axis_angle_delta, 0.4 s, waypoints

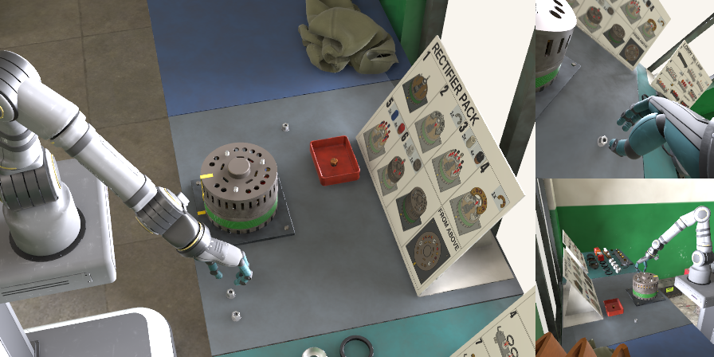R 387 -201 63, 0 1 -100, 92 -39 -1, 23, tips 13 21 104, 20 57 105, 5 57 105. Base. Camera 315 -1001 1279, 12 64 -76, 98 -21 -2

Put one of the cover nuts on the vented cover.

position: -0.1 -0.3 -2.9; rotation: -0.99 -0.17 0.03 0.3; gripper: 2.5; thumb: 0.0 -0.1 0.0; index: 0.0 0.1 0.0; middle: 0.0 0.1 0.0
